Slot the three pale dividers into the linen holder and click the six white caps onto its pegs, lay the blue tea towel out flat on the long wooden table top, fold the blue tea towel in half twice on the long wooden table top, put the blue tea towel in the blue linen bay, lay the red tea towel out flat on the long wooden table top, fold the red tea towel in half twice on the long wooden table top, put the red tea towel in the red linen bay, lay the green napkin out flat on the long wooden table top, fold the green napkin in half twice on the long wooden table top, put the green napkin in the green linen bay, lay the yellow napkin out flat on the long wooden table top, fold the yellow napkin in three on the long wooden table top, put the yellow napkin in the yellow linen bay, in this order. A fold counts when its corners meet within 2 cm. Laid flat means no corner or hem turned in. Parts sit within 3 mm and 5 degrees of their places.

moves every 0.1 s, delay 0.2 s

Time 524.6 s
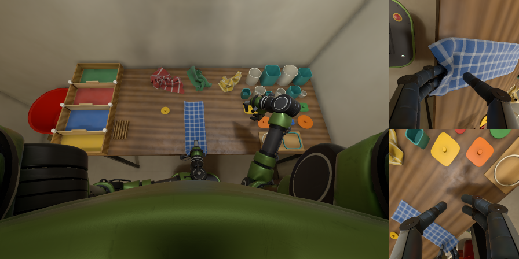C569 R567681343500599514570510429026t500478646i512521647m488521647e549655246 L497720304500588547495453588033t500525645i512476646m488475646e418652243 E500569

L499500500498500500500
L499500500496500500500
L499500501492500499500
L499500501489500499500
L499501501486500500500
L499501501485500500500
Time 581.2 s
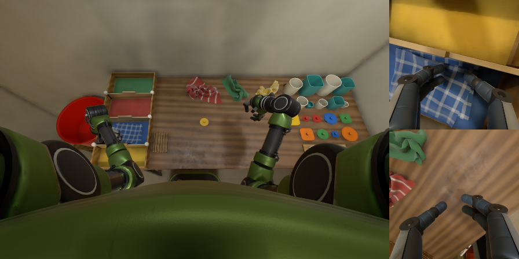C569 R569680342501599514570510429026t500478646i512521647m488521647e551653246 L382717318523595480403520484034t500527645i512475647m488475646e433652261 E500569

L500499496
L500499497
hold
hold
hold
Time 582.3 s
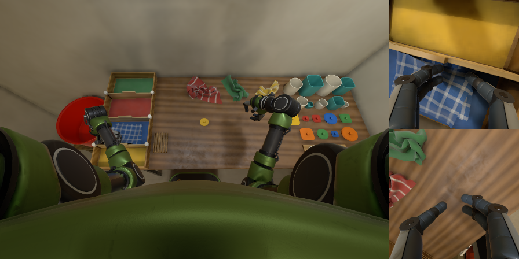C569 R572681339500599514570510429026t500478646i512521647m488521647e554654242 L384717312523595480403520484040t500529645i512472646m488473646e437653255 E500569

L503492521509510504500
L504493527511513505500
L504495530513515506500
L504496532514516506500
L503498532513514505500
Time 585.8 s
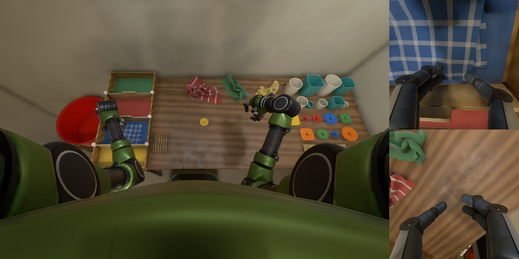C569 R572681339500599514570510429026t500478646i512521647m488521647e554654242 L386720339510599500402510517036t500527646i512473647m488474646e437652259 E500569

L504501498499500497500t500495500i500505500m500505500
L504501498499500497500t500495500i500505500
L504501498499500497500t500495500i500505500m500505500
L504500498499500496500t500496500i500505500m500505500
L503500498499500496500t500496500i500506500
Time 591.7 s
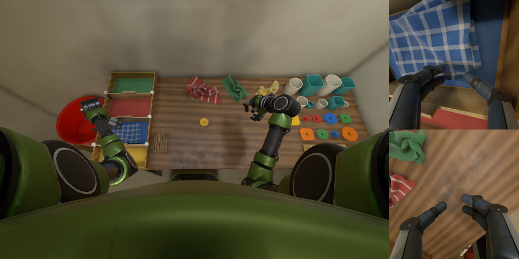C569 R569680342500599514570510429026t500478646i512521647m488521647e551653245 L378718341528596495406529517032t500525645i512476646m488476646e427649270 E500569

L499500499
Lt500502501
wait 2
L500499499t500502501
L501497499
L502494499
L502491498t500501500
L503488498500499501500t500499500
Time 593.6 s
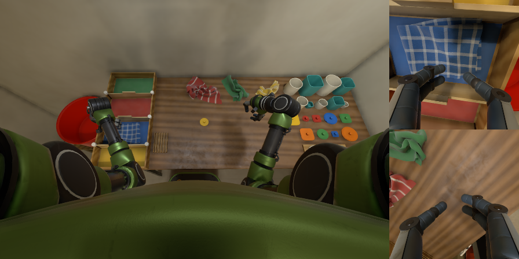C569 R569680342501599514570510429026t500478646i512521647m488521647e551653245 L382707336508600500400508499032t500525645i512476646m488476646e436652260 E500569

L502497497
hold
hold
hold
R500499499 L500499499
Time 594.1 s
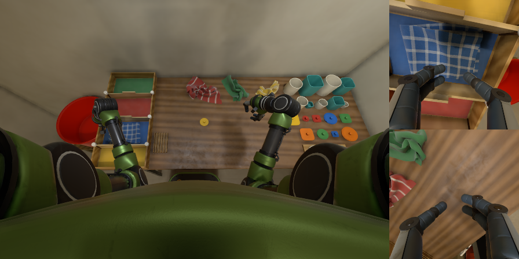C569 R572681339500599514570510429026t500478646i512521647m488521647e554654242 L386705329500600500400500491032t500525645i512476646m488476646e441653252 E500569

R500495499e500495501 L500494499e500495500
R500486499e500487501 L500486499e500487500
R500476499e500479501 L500476499e500479501
R500468499e501474502 L500469499e500474501
R500466499e501472502 L500466499e500472501
R500467499e501471502 L500467499e500471501
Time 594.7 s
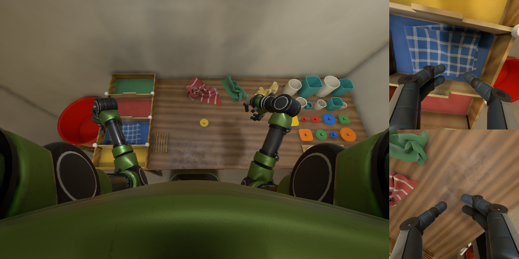C569 R576679340501599514569510428026t500478646i512521647m488521647e557654243 L390703332500600500400500492032t500525645i512476646m488476646e444653255 E500569

R501470499e500471501 L500469499e500471501
R501475499e500471499 L501475499e500471500
R501483499e499476498 L501483499e500476500
R500491499
hold
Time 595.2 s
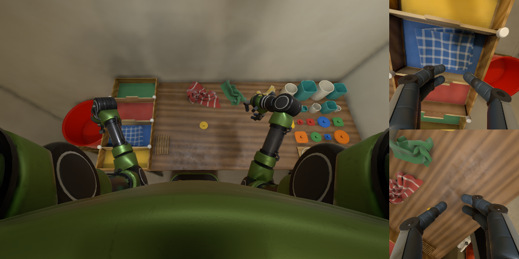C568 R572676343500599514570510430026t500478646i512521647m488521647e555652247 L387700333500600500400500490032t500525645i512476646m488476646e442651256 E500569

hold
hold
L499500499500497500500t500502500i500498500m500498500
L498502499500494500500
L498506498500489499500
L498510498500484499500
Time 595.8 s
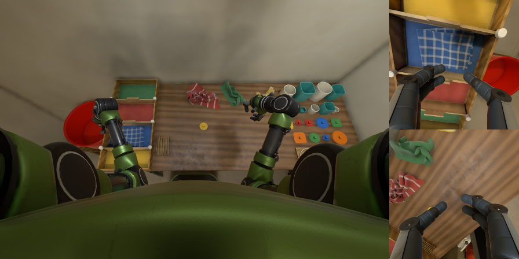C568 R573681342501599514569510429026t500478646i512521647m488521647e555654245 L388705333500600500400500490034t500526645i512475647m488475646e442653256 E500569

L497513497500480499500
L496514498500477499500
L496515498499476499500
L497516497499475498500
L497516497499475498500
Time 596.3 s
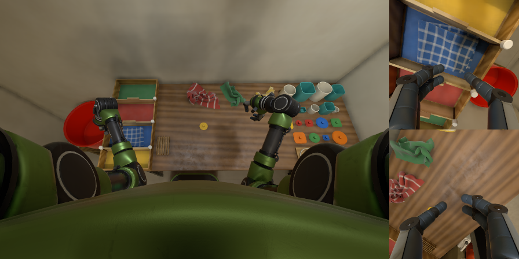C568 R573681342501599514569510429026t500478646i512521647m488521647e555654245 L387710333501600500405501468036t500527645i512474647m488474646e440653260 E500569

L496516497499475498500
L496516497499476499500
L496516496499476499500
L496516496499476499500
L495515497500475498500
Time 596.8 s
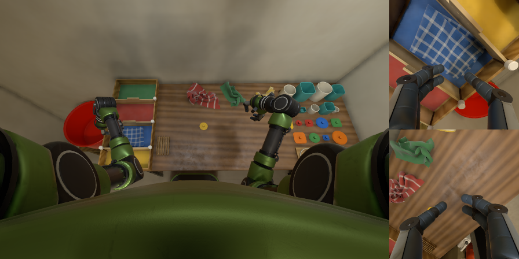C568 R573681342501599514569510429026t500478646i512521647m488521647e555654245 L385716332503600500421502439036t500527645i512474647m488474646e437652266 E500569

L495514498499475498500
L495512498499475497500
L495511498499476497500
L495509498499476496500
L494508498499476496500
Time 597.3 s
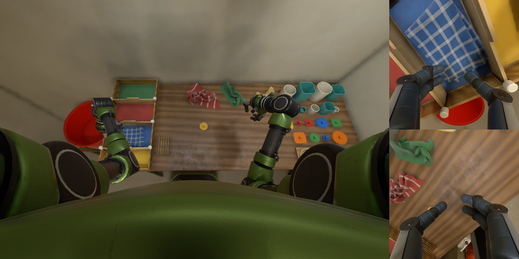C568 R573681342501599514569510429026t500478646i512521647m488521647e555654245 L384722331506600500445503416036t500527645i512474647m488474646e432650271 E500569

L494507498499476496500
L494507498499476496500
L494507498499476496500
L494507498500476495500
L494507498500475495500
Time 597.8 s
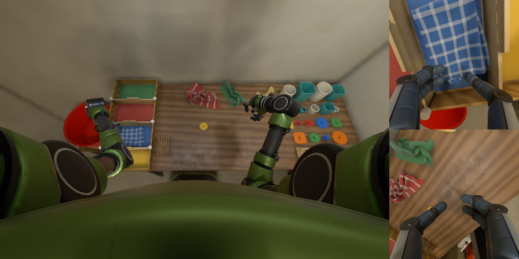C568 R573681342501599514569510429026t500478646i512521647m488521647e555654245 L382726331511599501475504403036t500527645i512474647m488474646e427647277 E500569

L493507498500476495500
L492509498499476494500
L490511498500478493500
L489513498500480492500
L490513498501484492500
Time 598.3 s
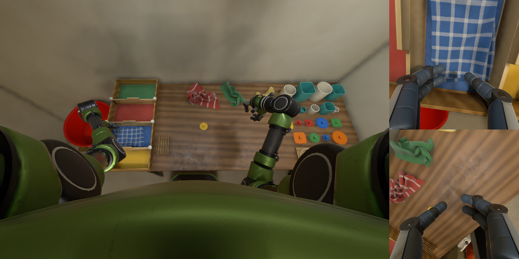C568 R573681342501599514569510429026t500478646i512521647m488521647e555654245 L379729331517598505508504400036t500527645i512474647m488474646e420644281 E500569

L491510498501488494500
L495506498501493496500
hold
hold
hold
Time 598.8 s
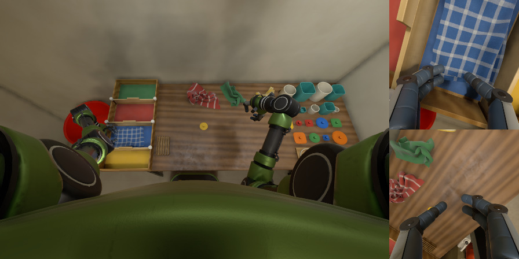C568 R573680342501599514570510429026t500478646i512521647m488521647e555654245 L376734330524597510526503403036t500527645i512474647m488474646e410638286 E500569

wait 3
L501500499
L501501499
L501503499
L502504499
L502505499
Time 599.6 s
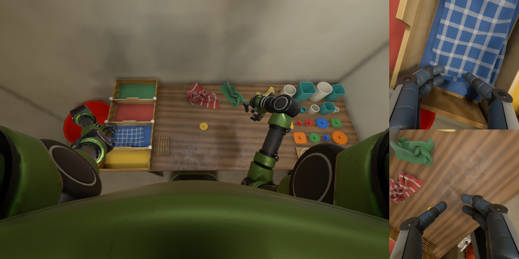C568 R573681342501599514570510429026t500478646i512521647m488521647e555654245 L376734330524597510526503404036t500527645i512474647m488474646e409638286 E500569

L502506498
L502505498
L502504498
hold
hold
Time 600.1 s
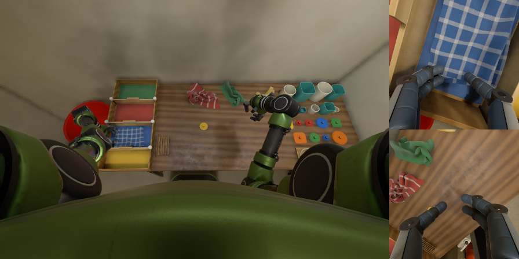C568 R573681342501599514570510429026t500478646i512521647m488521647e555654245 L376736330524597510526503404036t500527645i512474647m488474646e408636288 E500569

hold
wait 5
L501499499500504500500t500508500i500493500m500493500
L501499499500508500500t500509500
L501499499499508500500t500509500
Lt500506500
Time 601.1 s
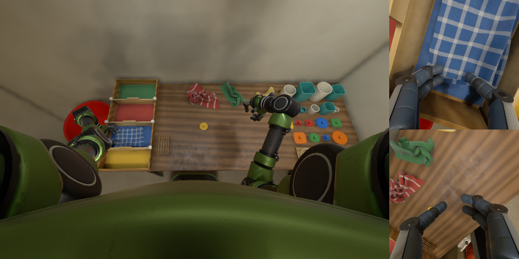C568 R573681342501599514569510429026t500478646i512521647m488521647e555654245 L376737330524597509525503403042t500530645i512471647m488471647e408636288 E500569

hold
hold
Lt500498500i500502500m500502500
Lt500493499i500505499m500504499
hold
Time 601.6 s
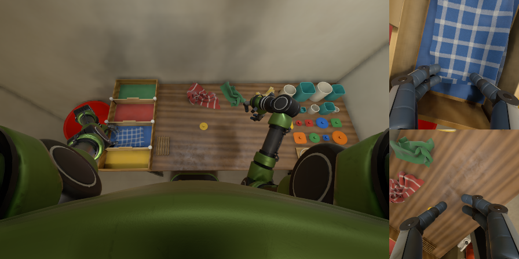C568 R573681342501599514570510429026t500478646i512521647m488521647e555654245 L376737330525597507519502402053t500537645i512467647m488468646e408635289 E500569

Lm500504500
Li500502500
hold
Lt500500501
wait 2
L501499499500502500500t500502500i500498500m500498500
L501499500500504500500t500506501i500493501m500493501
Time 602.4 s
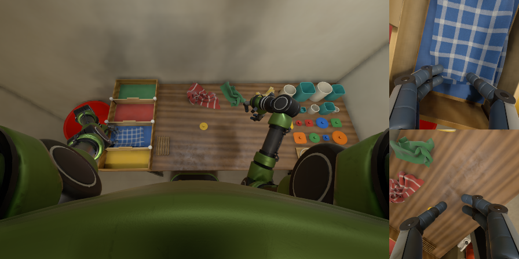C568 R573681342501599514570510429026t500478646i512521647m488521647e555654245 L376737330525597507519502402041t500531645i512473646m488473646e408635290 E500569

Lt500508500i500489500m500489500
Lt500508500i500490500
Lt500506500i500494500m500493500
Lt500505500m500497500
hold
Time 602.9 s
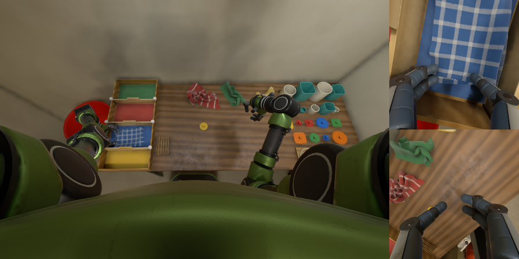C568 R573681342501599514570510429026t500478646i512521647m488521647e555654245 L376737330525597506516502401058t500538645i512463646m488463647e408635290 E500569

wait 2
L501500499500502500500t500505500i500496500m500496500
L500500500500504500500t500508500i500494500m500494500
hold
Lt500506500
L501499498t500503500
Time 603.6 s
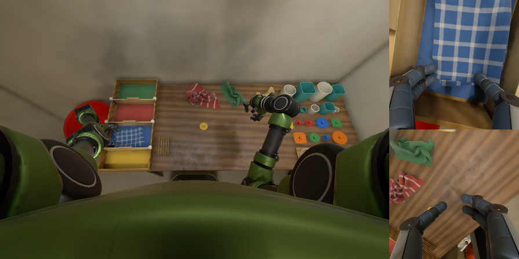C568 R573681342501599514569510429026t500478646i512521647m488521647e555654245 L376737330525597505513502401071t500546645i512458646m488458647e407634291 E500569

hold
Lt500501500
Lt500498500i500502500m500502500
L501499499t500494500i500505500m500505500
Lt500494500
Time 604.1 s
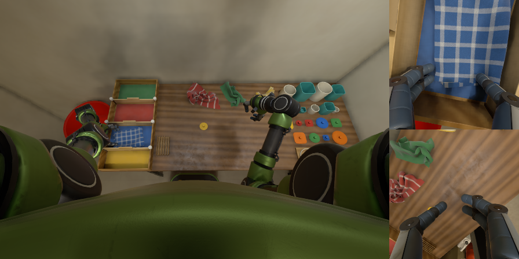C568 R573680342501599514570510429026t500478646i512521647m488521647e555654245 L376737330525597505512502401076t500549645i512456646m488456647e407634291 E500569

L501498500t500495500i500504500m500504500
L501496500t500496500i500503500m500503500
L501493500i500503500m500503500
L501492499
L500491500i500502500m500502500
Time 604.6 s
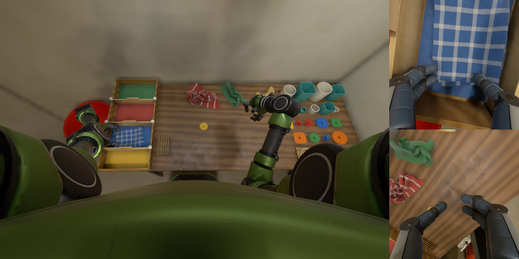C568 R573681342501599514570510429026t500478646i512521647m488521647e555654245 L376737330525597505512502401064t500542645i512461646m488461647e407634291 E500569

L501493499t500504500i500493500m500493500
hold
L501497499
hold
hold
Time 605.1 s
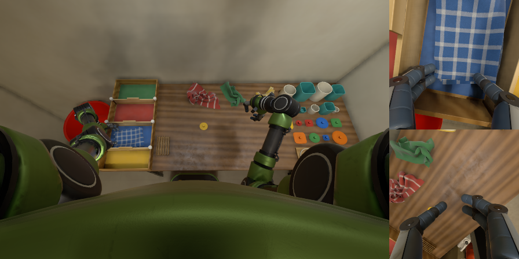C568 R573680342501599514570510429026t500478646i512521647m488521647e555654245 L376734331525597505512502401070t500545645i512457647m488457647e409636289 E500569

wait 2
L500499498500499500500t500491500i500509500m500508500
L500499496500498500500t500488500i500512500m500512500
L500499493500495500500t500488500i500512500m500512500
L500499490499493500500t500499500i500501500m500501500
L500498488499491500500t500495499i500504499m500503499
L500498488499491500500t500496500i500503500m500504500
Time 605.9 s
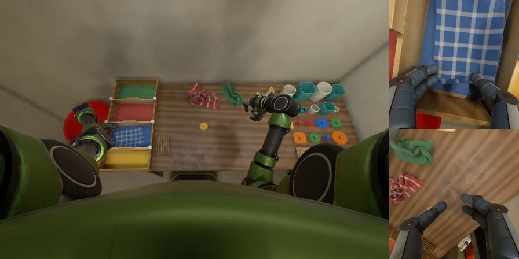C568 R573681342501599514570510429026t500478646i512521647m488521647e555654245 L376734330525597505514502401053t500535646i512466647m488465647e409637288 E500569

L500498490499492500500i500505500
L500498492499494500500m500504500
Lt500497500
Lt500499500i500501500
L500499499500499500500t500497500i500502500m500502500
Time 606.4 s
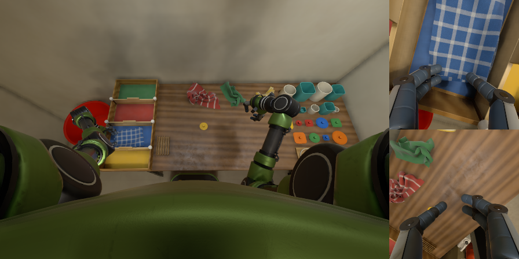C568 R573680342501599514569510429026t500478646i512521647m488521647e555654245 L376734326525597507525500403043t500530645i512470646m488470647e411639285 E500569

L500499499t500501500i500501500m500501500
Lt500501500
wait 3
L501501499
L501503499
L500505500
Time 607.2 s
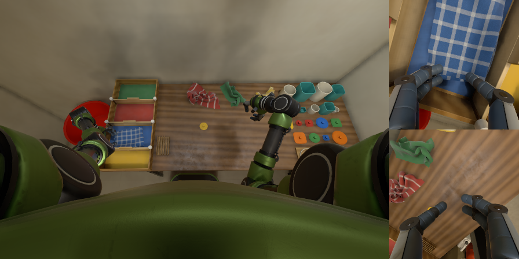C568 R573680342501599514570510429026t500478646i512521647m488521647e555654245 L376734326525597507526500404041t500530645i512472646m488472646e410639284 E500569

L500506500
L500507500
L501506500
L500504500
hold
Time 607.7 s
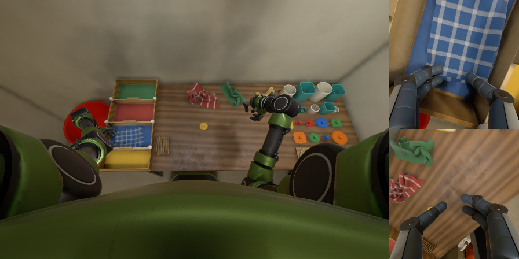C568 R573681342501599514570510429026t500478646i512521647m488521647e555654245 L375736326525597507526500404041t500530645i512472646m488472646e409638286 E500569

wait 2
L501500499
Lm500499501
hold
Lt500504500i500496500m500495501
L501500501500502500500t500505500m500494501
L501500504500503500500m500493500
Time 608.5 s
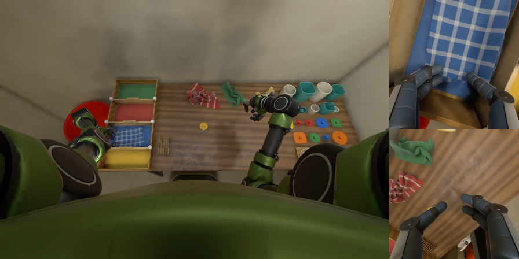C568 R573681342501599514569510429026t500478646i512521647m488521647e555654245 L375737326525597507526500404041t500530645i512472646m488472646e408637287 E500569

Lt500503500m500493500
Lt500502500m500493501
Lm500494501
hold
Lm500495501
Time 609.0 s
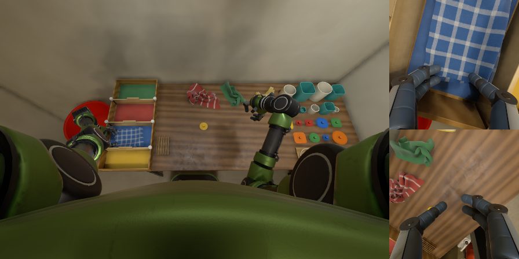C568 R573681342501599514569510429026t500478646i512521647m488521647e555654245 L375737328525597506524500403050t500535645i512468646m488468646e407635289 E500569

Lt500499500
L501500500500501499500t500503500i500495500m500492501
L501500502500502499500m500491500
L501500504500503500500i500496500
L501500504
Lm500495501
Lm500497501
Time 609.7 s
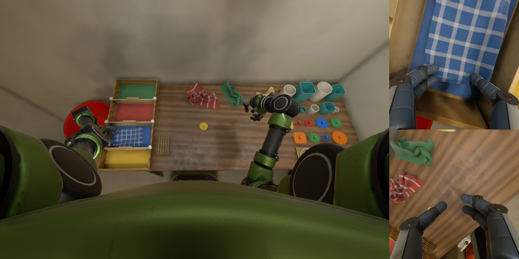C569 R574679344500599514570510429026t500478646i512521647m488521647e557652247 L376735328525597506523500403057t500537645i512464646m488462646e408632290 E500569

Lm500498501
hold
Lm500499501
Lm500500501
L502500500t500502500i500498500m500498500
L502500503499501499500m500498500
L502500506499502499500
L502500505
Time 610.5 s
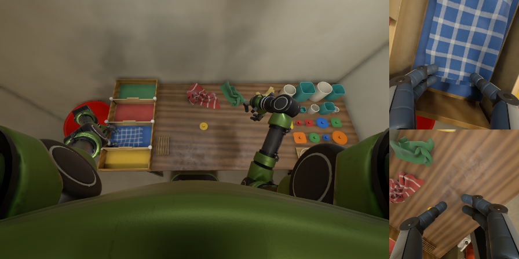C568 R573681342501599514569510429026t500478646i512521647m488521647e555654245 L375737329525597506521501402059t500538645i512463646m488461647e406633291 E500569

L502500503500502500500
Lm500497501
hold
hold
hold
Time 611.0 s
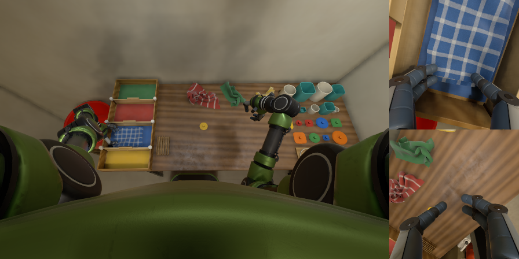C568 R573681342501599514569510429026t500478646i512521647m488521647e555654245 L375737331525597505519500402060t500539645i512462646m488462646e403629295 E500569

L502498498
L502496499
L502492499m500497501
L502488499500500501500
L503484500502499503500m500501500
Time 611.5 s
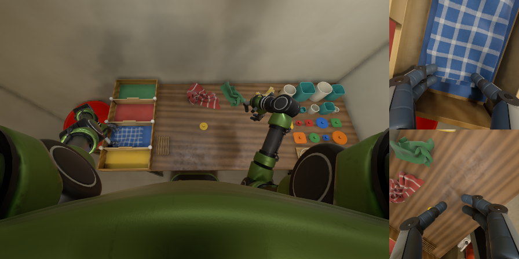C568 R573681342501599514569510429026t500478646i512521647m488521647e555654245 L375737331525597505519501402061t500539645i512462646m488461647e404631294 E500569

L505482500504498506500
L508481502507497511500m500502499
L510482503509496515500
L512482504511495518500
L514481505512495519500
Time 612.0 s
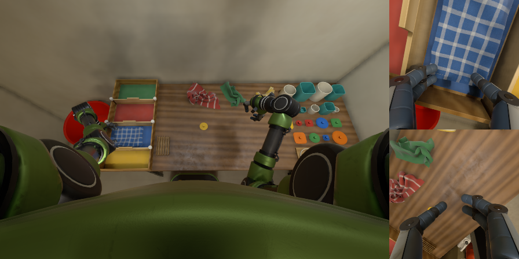C568 R573680342501599514570510429026t500478646i512521647m488521647e555654245 L376732332520598509520505402061t500539645i512462646m488461647e413640285 E500569

L517481506512493517500
L520482507512491514500
L526483507511487509500
L532484507511484504500
L537485507510482500500
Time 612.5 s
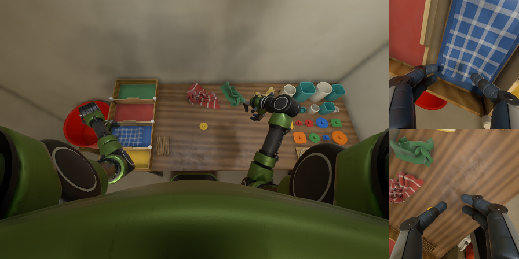C568 R573681342501599514569510429026t500478646i512521647m488521647e555654245 L381725335496597524525524406060t500539645i512462646m488461647e429650270 E500569

L541486507510480497500
L542487508509479495500
L543488509508478493500
L543489510506478492500
L543490510504479491500
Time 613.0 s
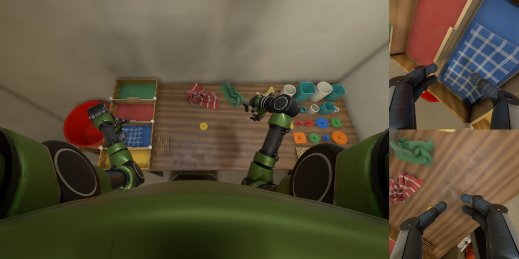C568 R573681342501599514569510429026t500478646i512521647m488521647e555654245 L394719338487593534545536419060t500539645i512462646m488461647e438653260 E500569

L542491511502479490500
L541491510501479490500
L541491510501478489500
L541491510501478489500
L542492511501478489500
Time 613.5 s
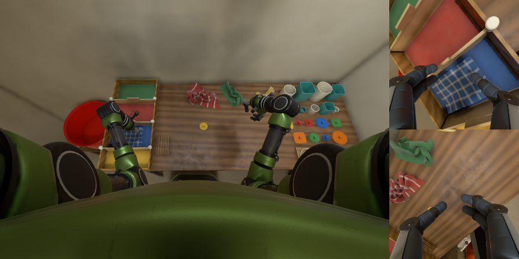C569 R574679344500599514570510429026t500478646i512521647m488521647e557652247 L411713343486593535571534438060t500539645i512462646m488461647e444651256 E500569

L541492511501478490500
L541492510500479490500
L538493509500481490500
L531494507501484492500
L523495505501488494500
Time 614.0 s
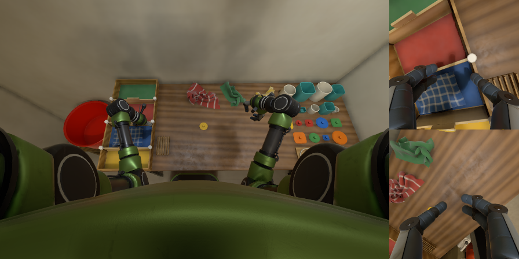C569 R574679344500599514570510429026t500478646i512521647m488521647e557652247 L427710347489594532590523463060t500539645i512462646m488461647e445652254 E500569

L514497503
L507498501
hold
hold
hold
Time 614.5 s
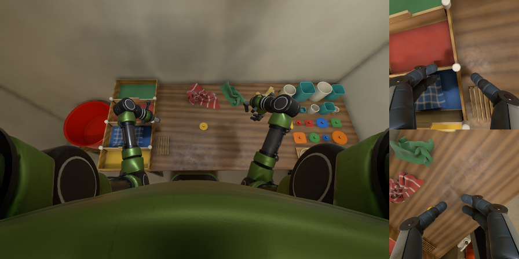C568 R573681342501599514569510429026t500478646i512521647m488521647e555654245 L435711349491595531596517476060t500539645i512462646m488461647e444654252 E500569

hold
hold
hold
L499500499
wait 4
B500494500
B501484500
B501473500
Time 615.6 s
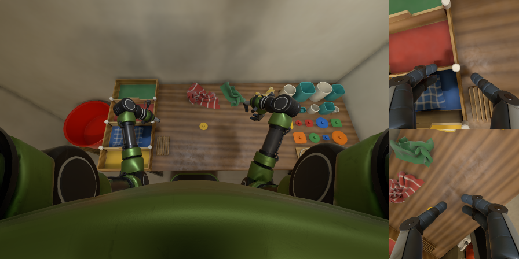C568 R573681342501599514569510429026t500478646i512521647m488521647e555654245 L435711349492595531596516476060t500539645i512462646m488461647e444654252 E500569

B502462500
B502453500
B502445501
B502440501
B503436501
